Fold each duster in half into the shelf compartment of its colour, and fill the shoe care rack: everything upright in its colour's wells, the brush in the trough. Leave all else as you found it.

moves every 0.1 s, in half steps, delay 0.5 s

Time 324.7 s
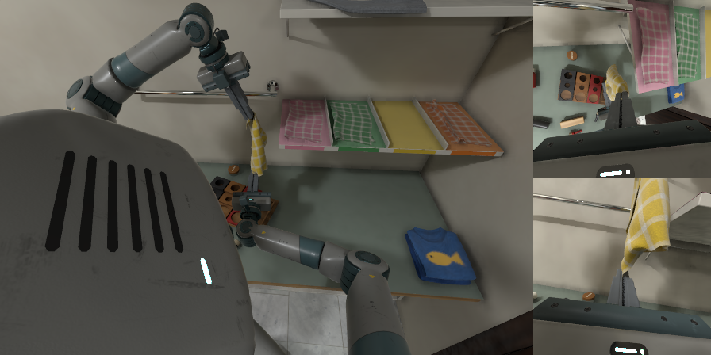C545 R485657421504491600600499496002e555649312 L485598413536593511593465491002e387574397

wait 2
R498494489498500504500 L502496489
R500490481496498508500 L507496481502502499500
R499486465493496512500 L511494469505506497500
R499480451490494514500e533498488 L517494460507508496500
R497474437488492518500e541496485 L522492450508510495500
R495466431485490522500e542494484 L526490442508512495500
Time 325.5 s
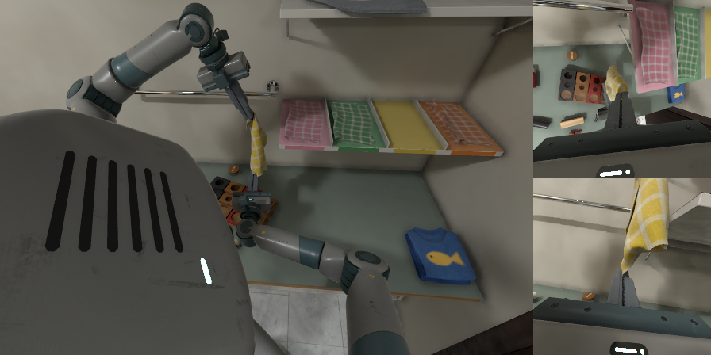C545 R485657421504491600600499496002e556649312 L485598413536593511593465491002e387574397

R495464427484490523500e541496482 L529486438508514495500
R494464425484490523500e538498482 L528486436508514495500
R493466423484490523500e536500481 L525486436508514495500
R493468423485490524500e533502481 L525488436508514495500
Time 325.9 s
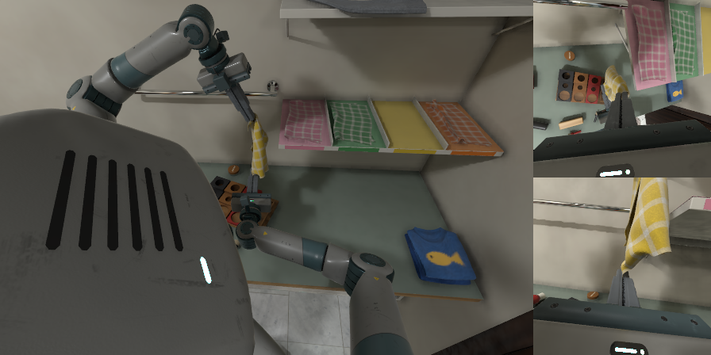C545 R485655415502496600600506499002e561649310 L487597409538592513592464487002e387574397

R494468425485490524500e531500482 L526490437507512493500
R498466427482490524500 L529492442509512492500
R500464435482490524500 L533494452510514493500
R506460443482492524500 L540496459510516493500
